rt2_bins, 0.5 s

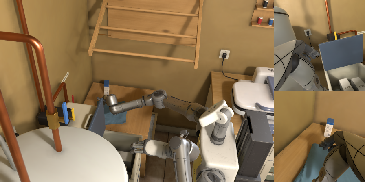R 812 -590 82, 44 -2 -90, 5 -100 5, 104, tips 9 -8 133, 25 112 135, 6 113 135, -12 113 131. L 389 167 555, 34 -41 -85, -94 -12 -32, 104, tips 9 10 133, 25 -112 135, 6 -113 135, -11 -113 131. Camera 329 1039 1595, 10 -77 -63, -99 -16 4

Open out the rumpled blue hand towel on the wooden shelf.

0 46 112 145 130 160 123 1 128 128 128 128 128 128 128 128 128 128 128 128 128 128 128 128 128 128 0 128 128 128 128 128 128 128 128 128 128 128 128
